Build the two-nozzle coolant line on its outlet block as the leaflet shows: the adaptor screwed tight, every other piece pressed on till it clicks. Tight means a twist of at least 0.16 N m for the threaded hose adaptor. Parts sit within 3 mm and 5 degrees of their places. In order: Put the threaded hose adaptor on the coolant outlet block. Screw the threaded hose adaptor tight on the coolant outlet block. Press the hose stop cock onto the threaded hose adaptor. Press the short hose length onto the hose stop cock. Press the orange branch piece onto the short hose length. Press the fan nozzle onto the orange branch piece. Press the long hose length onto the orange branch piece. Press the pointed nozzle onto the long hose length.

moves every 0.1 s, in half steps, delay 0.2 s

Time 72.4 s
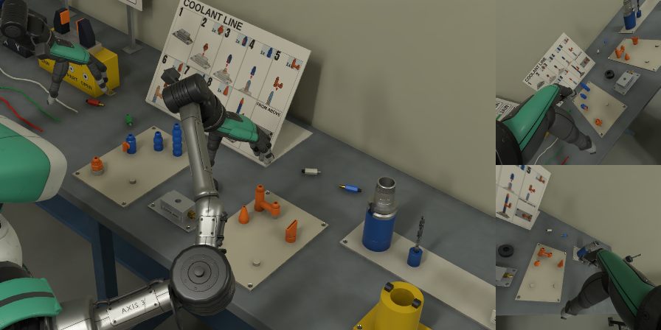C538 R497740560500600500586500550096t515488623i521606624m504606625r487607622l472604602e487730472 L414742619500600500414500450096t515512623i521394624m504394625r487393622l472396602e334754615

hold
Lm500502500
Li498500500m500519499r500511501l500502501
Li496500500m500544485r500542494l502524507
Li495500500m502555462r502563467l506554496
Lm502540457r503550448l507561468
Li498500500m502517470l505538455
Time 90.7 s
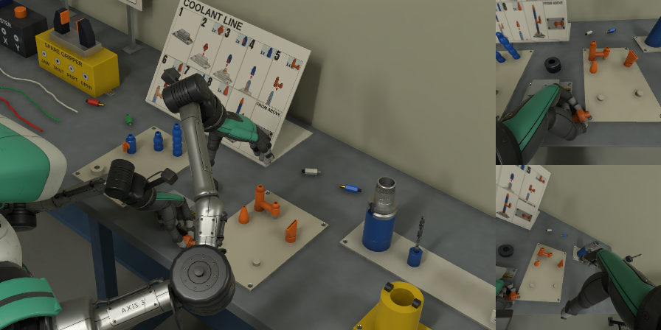C538 R497740560500600500586500550096t515488623i521606624m504606625r487607622l472604602e487730472 L473804574539585464462480410012t515473624i515434625m507457569r490460561l479460555e377804594

Lt501492498m500500497r500499498l500499498
Li501508498r500499498l500499498
Lm500499498
hold
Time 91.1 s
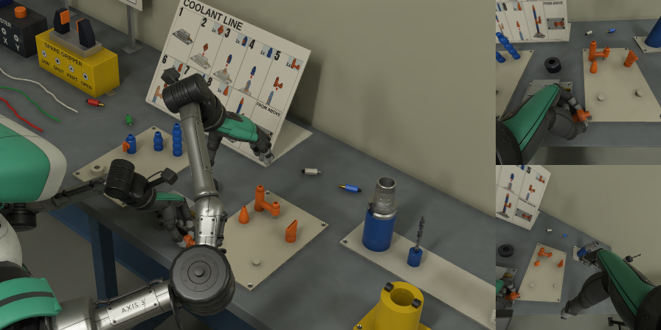C538 R497740560500600500586500550096t515488623i521606624m504606625r487607622l472604602e487730472 L473804574539585464462480410012t515472624i515434625m507457565r490460558l479460553e377804594

Lr499499499l500499499
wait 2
L500498500t501491498m500499499r500498499
L500494500
L500490500
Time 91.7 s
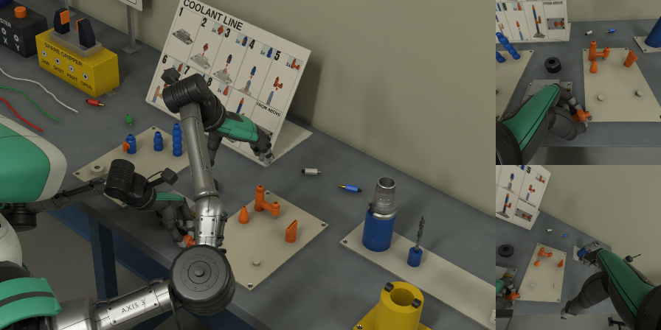C538 R497740560500600500586500550096t515488623i521606624m504606625r487607622l472604602e487730472 L473804574539585464462480410012t515473624i516435625m507456563r490458556l478458551e377804594

L499488498
L499486498
L500482500
L500482500
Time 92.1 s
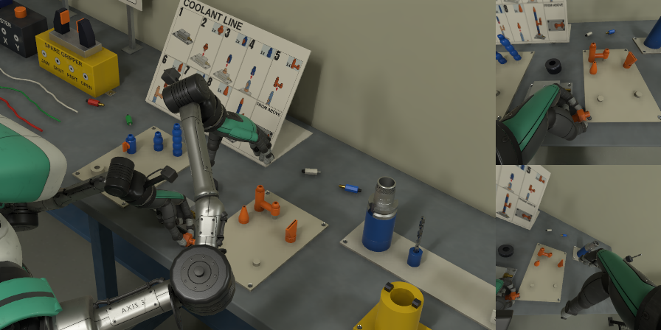C538 R497740560500600500586500550096t515488623i521606624m504606625r487607622l472604602e487730472 L473802574539585464462480410013t515472624i516435625m507455562r490457556l478458551e378804594

L499484498
L500488500
L500490500
hold
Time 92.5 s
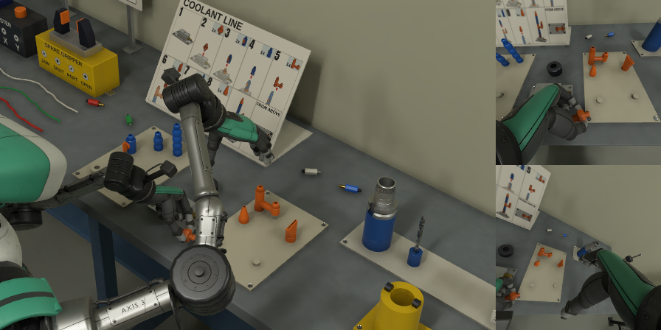C538 R497740560500600500586500550096t515488623i521606624m504606625r487607622l472604602e487730472 L473799574540585464462480410013t515472624i516435625m507455562r490457556l478458551e379803595

hold
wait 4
L500498500501502502500
L500496500504502502500
L499494498505504503500
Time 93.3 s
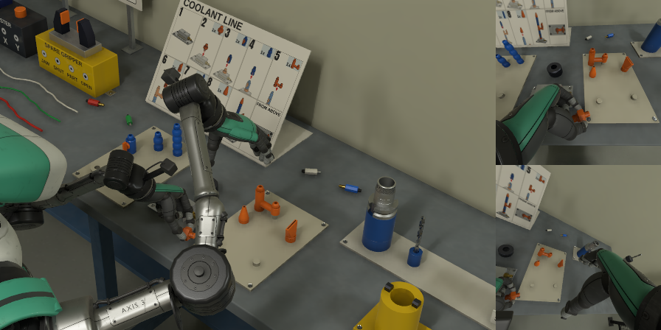C538 R497740560500600500586500550096t515488623i521606624m504606625r487607622l472604602e487730472 L473798574539585464462480410013t515472624i516435625m507455562r490457556l478458551e380803595

L499492498508506504500
L500490500510508502500
L502488499511508504500
L502486499512510505500
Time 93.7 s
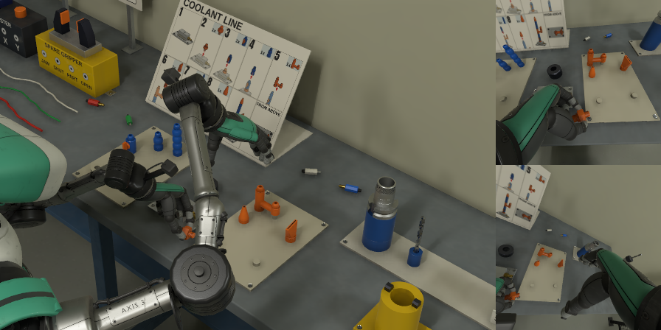C538 R497740560500600500586500550096t515488623i521606624m504606625r487607622l472604602e487730472 L473797574537587467460482410013t515472624i516435625m507455562r490457556l478458551e382802595

L502484499515512506500
L502486499516512507500
L502484499516514507500
L500482500519514507500
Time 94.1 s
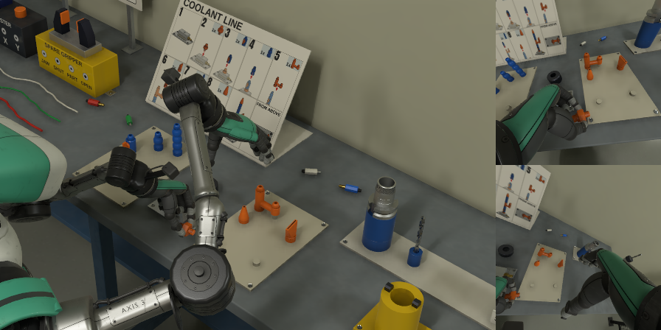C538 R497740560500600500586500550096t515488623i521606624m504606625r487607622l472604602e487730472 L473795574531591474453490412013t515472624i516435625m507455562r490457556l478458551e386798598

L500482500520516509500
L500482500520516509500
L498480501522518508500
L498480504522518508500
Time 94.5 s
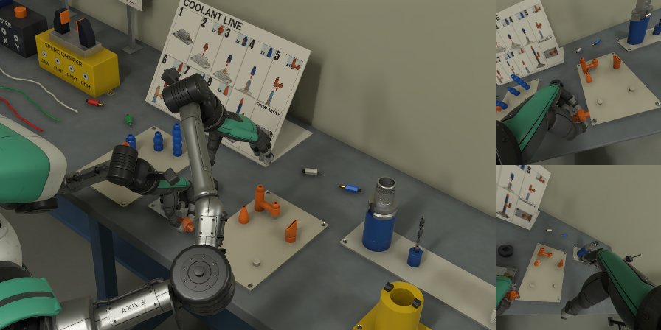C538 R497740560500600500586500550096t515488623i521606624m504606625r487607622l472604602e487730472 L473791574523596484444499417013t515472624i516435625m507455562r490457556l478458551e390793600

L498482507523518509500
L498484510525518511500
L499486511525520511500
L497490513525520511500
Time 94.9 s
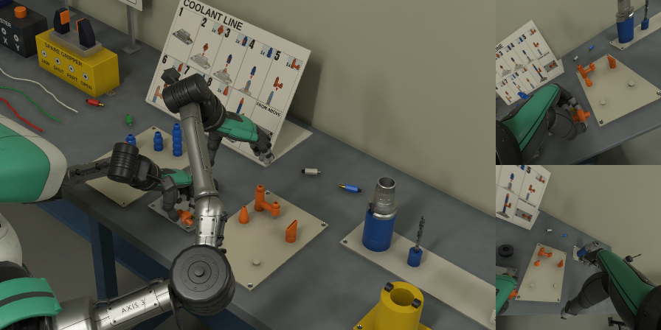C538 R497740560500600500586500550096t515488623i521606624m504606625r487607622l472604602e487730472 L472788576515599498433509426013t515472624i516435625m507455562r490457556l478458551e392788603

L496492514526520509500
L494494515526520509500e491472520
L496494517526522509500
L494496518526520509500
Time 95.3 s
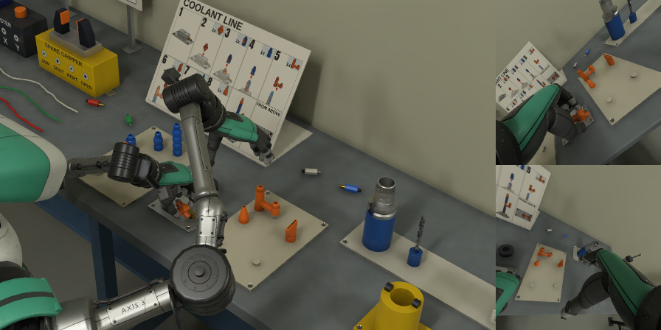C538 R497740560500600500586500550096t515488623i521606624m504606625r487607622l472604602e487730472 L472786580508598515422516439013t515472624i516435625m507455562r490457556l478458551e391783606

L494498518526520509500
L496500517527520511500
L494502518527522511500
L493504516526522509500
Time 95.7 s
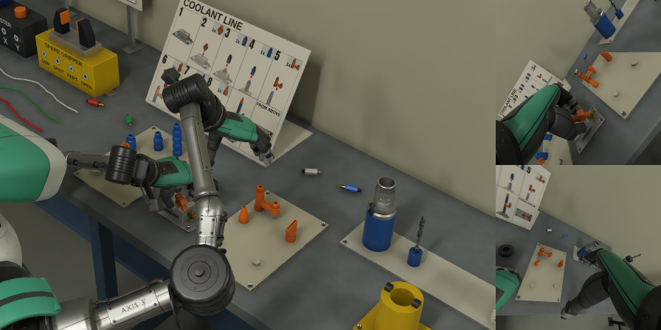C538 R497740560500600500586500550096t515488623i521606624m504606625r487607622l472604602e487730472 L471785584505595531414520453013t515472624i516435625m507455562r490457556l478458551e389780609

L493504516526520509500
L494504518525520511500
L493506516525520511500
L494506515525518511500
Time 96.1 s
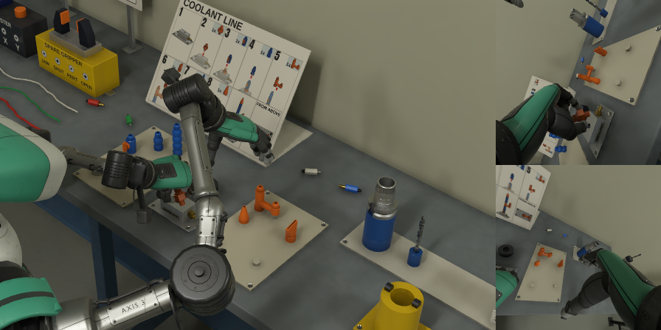C538 R497740560500600500586500550096t515488623i521606624m504606625r487607622l472604602e487730472 L469786588504587549407521471013t515472624i516435625m507455562r490457556l478458551e385777612

L494506515523518509500
L494506515523518509500
L494508515522518508500
L496510514522518508500
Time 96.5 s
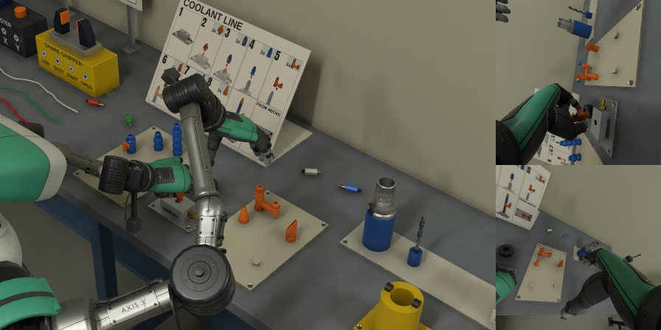C538 R497740560500600500586500550096t515488623i521606624m504606625r487607622l472604602e487730472 L468787592506578563402517488013t515472624i516435625m507455562r490457556l478458551e381774614

L495510512519516507500
L493510511519514507500
L495510509518514506500
L496510508516514507500
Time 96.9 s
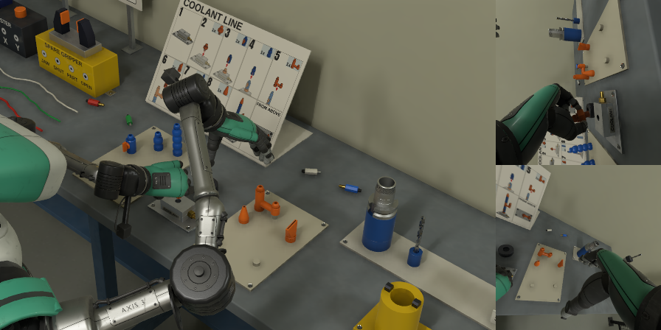C538 R497740560500600500586500550096t515488623i521606624m504606625r487607622l472604602e487730472 L467788596510567573401512503013t515472624i516435625m507455562r490457556l478458551e376773616

L498510507515512506500
L498510507515510506500
L498510504512510505500
L498508501509508505500e493492504
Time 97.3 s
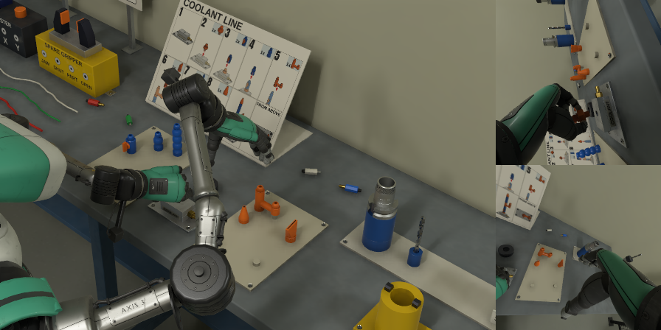C538 R497740560500600500586500550096t515488623i521606624m504606625r487607622l472604602e487730472 L467790598515558580401506514013t515472624i516435625m507455562r490457556l478458551e372772617

L498506501508506504500e495492504
L498506501507504502500
L499506498504504502500
hold
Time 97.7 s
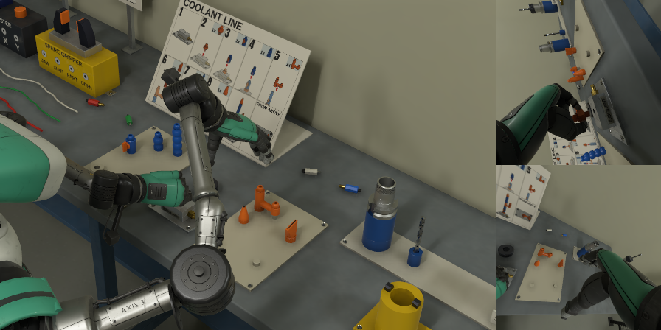C538 R497740560500600500586500550096t515488623i521606624m504606625r487607622l472604602e487730472 L467792598518552584402501520013t515472624i516435625m507455562r490457556l478458551e370771618

hold
hold
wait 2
Lt502491498
hold
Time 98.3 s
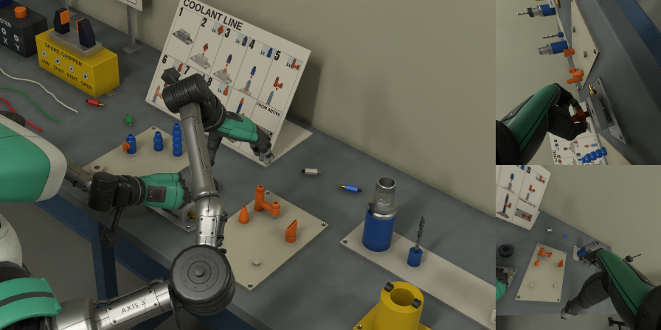C538 R497740560500600500586500550096t515488623i521606624m504606625r487607622l472604602e487730472 L467793598519550584402500521013t515472624i516435625m507455562r490457556l478458551e370771618

hold
L500500500
L501502502
L501504502
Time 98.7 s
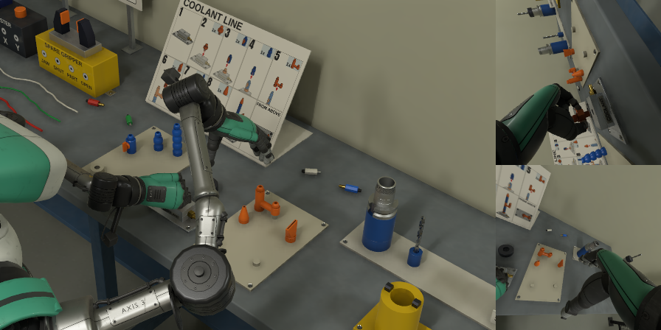C538 R497740560500600500586500550096t515488623i521606624m504606625r487607622l472604602e487730472 L467793598519551584402500521013t516473624i516435625m507455562r490457556l478458551e370771618

L500506500
hold
L500504500
L500504500
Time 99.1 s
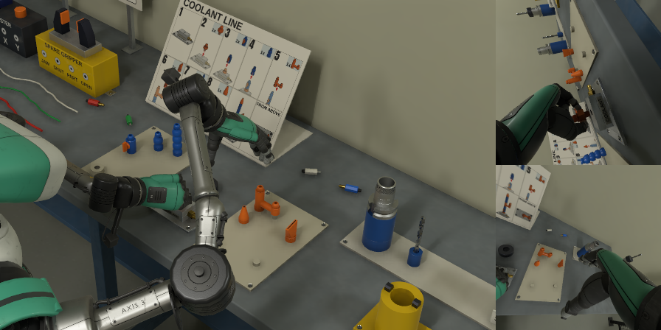C538 R497740560500600500586500550096t515488623i521606624m504606625r487607622l472604602e487730472 L467794599519551584402500521013t516473624i516435625m507455562r490457556l478458551e370771618

L500504500
hold
L500502500
hold
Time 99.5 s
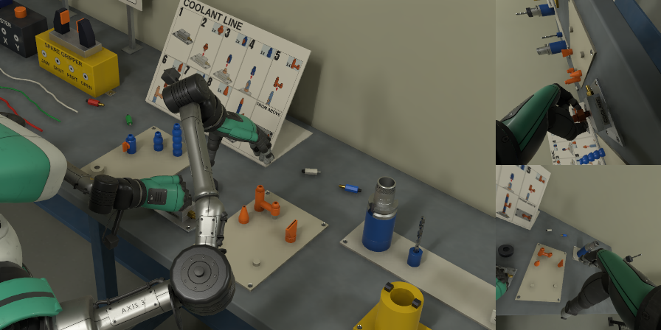C538 R497740560500600500586500550096t515488623i521606624m504606625r487607622l472604602e487730472 L467795599519551584402500521013t516473624i516435625m507455562r490457556l478458551e369771618

L500502500
L500502500
L500502500
L500502500
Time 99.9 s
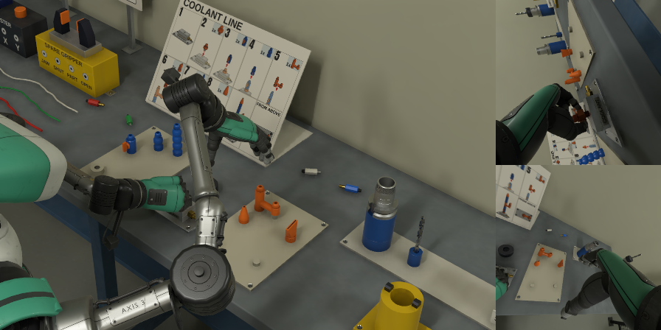C538 R497740560500600500586500550096t515488623i521606624m504606625r487607622l472604602e487730472 L467795599519551584402500521013t516473624i516435625m507455562r490457556l478458551e369771617

L500502500
L500502500
L500502500
L500502500
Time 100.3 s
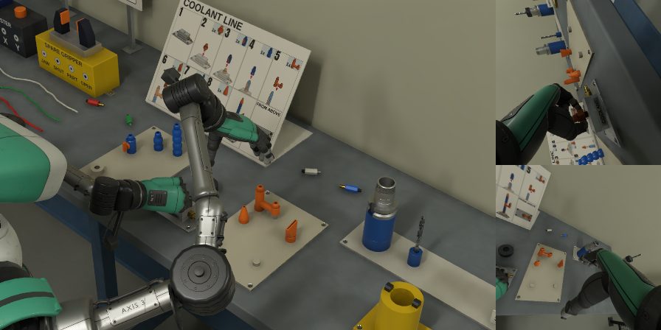C538 R497740560500600500586500550096t515488623i521606624m504606625r487607622l472604602e487730472 L467796599519551584402500521013t516473624i516435625m507455562r490457556l478458551e369772617

L500502500
hold
L500502500t500491498
hold
L500504500
L500504500
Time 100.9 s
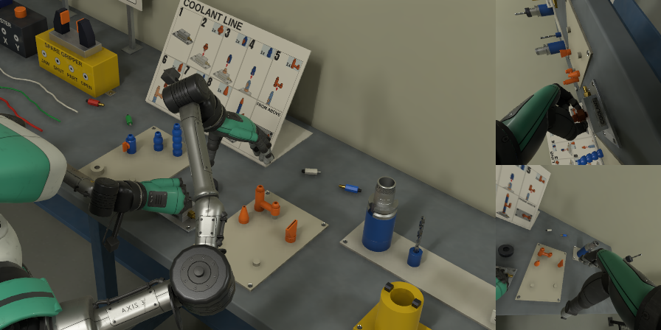C538 R497740560500600500586500550096t515488623i521606624m504606625r487607622l472604602e487730472 L467796599519550584402500521013t515473624i516435625m507455562r490457556l478458551e369772617

L500500500
hold
hold
hold
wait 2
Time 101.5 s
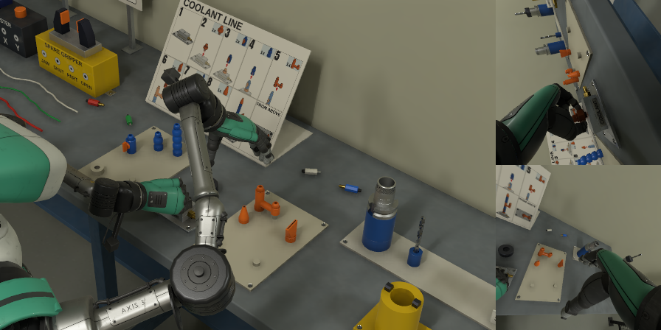C538 R497740560500600500586500550096t515488623i521606624m504606625r487607622l472604602e487730472 L467796599519550584402500521013t515473624i515434625m507455562r490457556l478458551e369772617

Lt501493499i501506499
Lt500497500i500502500
Lt500501500i500499500
hold
Lt500502500i500498500
Lt500502500i500498500
Lt500505500i500496500m500500501
Lt500507500i500493500m500501505r500501502l500501501
Lm500501506r500502506l501502505
Li500496500m499500506r500502504l500502504
Lm499500506r500501507l501502504
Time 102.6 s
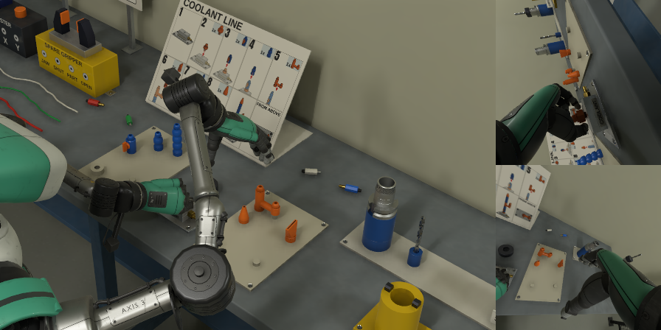C538 R497740560500600500586500550096t515488623i521606624m504606625r487607622l472604602e487730472 L467797599519551584402500521023t515480624i515428625m507456565r490458557l478459551e369772617

Lm500501505l501501505
Lm500501504r500501505l501500504
L500498500r500500502
L500498500496500501500
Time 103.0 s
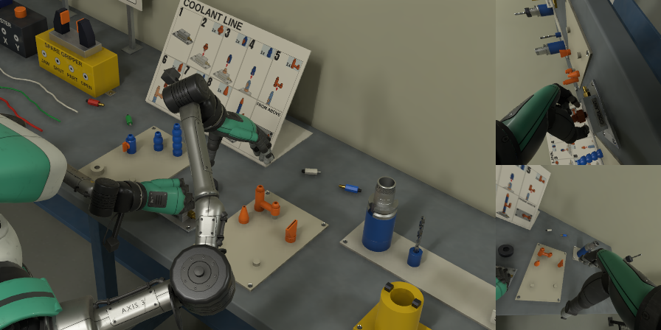C538 R497740560500600500586500550096t515488623i521606624m504606625r487607622l472604602e487730472 L467797599519551584402500521026t515482624i515425625m506456572r490459564l479461557e369772617

L501496502490500503500
L500496503485500504500
L498496501480500504500
L500494503475500505500
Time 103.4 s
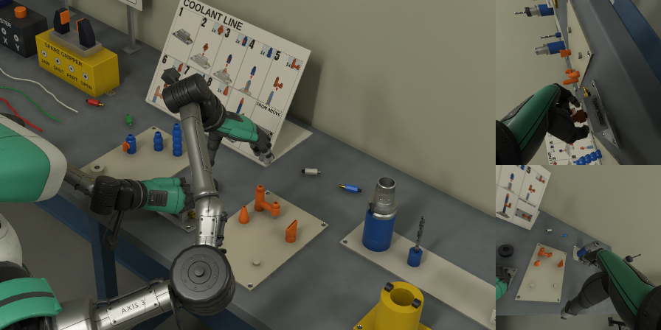C538 R497740560500600500586500550096t515488623i521606624m504606625r487607622l472604602e487730472 L467796599518555582402500521026t515482624i515425625m506457574r490459566l479461559e369771618

L501494504471500506500
L499494506470500507500
L499494506467500507500
L501492504464500507500
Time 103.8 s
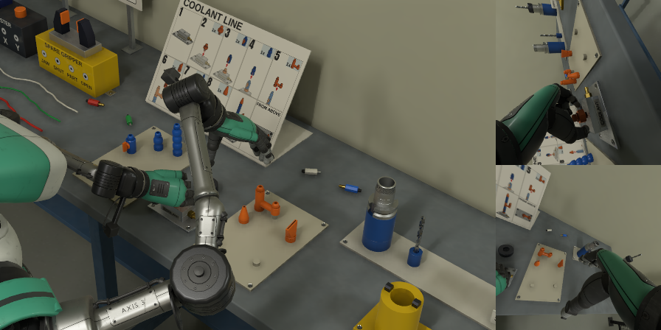C538 R497740560500600500586500550096t515488623i521606624m504606625r487607622l472604602e487730472 L467796599516567572402500521026t515482624i515425625m506457574r490459566l479461559e367769618

L501492507462500508500
L501492507462500508500
L501494507462500508500
L502496509462500508500
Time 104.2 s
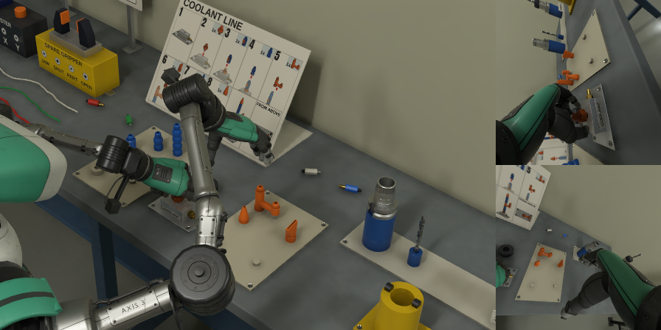C538 R497740560500600500586500550096t515488623i521606624m504606625r487607622l472604602e487730472 L467795600511586550402500522026t515482624i515425625m506457574r490459566l479461559e364766619

L502496509464500507500
L501496507467500507500
L499496506470500507500
L501498504471500506500
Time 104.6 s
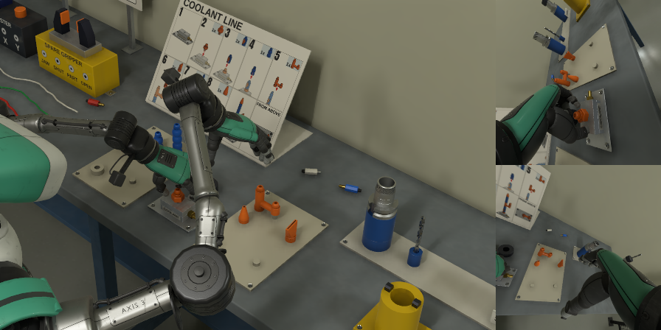C538 R497740560500600500586500550096t515488623i521606624m504606625r487607622l472604602e487730472 L467795600505597525402500522026t515482624i515425625m506457574r490459566l479461559e363765620

L501498504475500505500
L501500504480500504500
L500500503487500503500
L498500501491500502500
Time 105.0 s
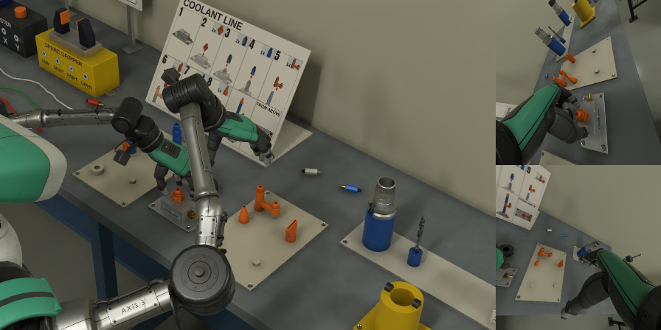C538 R497740560500600500586500550096t515488623i521606624m504606625r487607622l472604602e487730472 L467795600502600508402500522026t515482624i515425625m506457574r490459566l479461559e363765620

hold
L500500500497500500500
hold
hold
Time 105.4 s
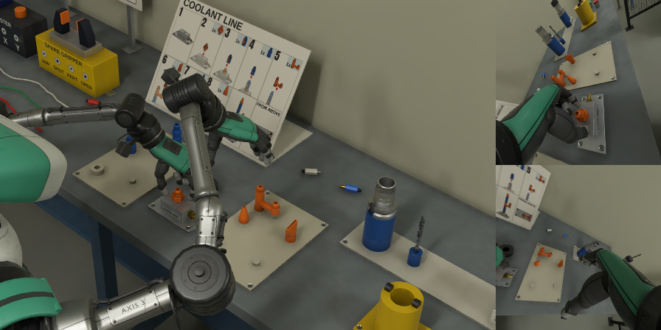C538 R497740560500600500586500550096t515488623i521606624m504606625r487607622l472604602e487730472 L467795601500600500402500522026t515482624i515425625m506457574r490459566l479461559e363765619

hold
Lt501495500i500504500
hold
Lt500495500i500504500
Lt500496500i500504500
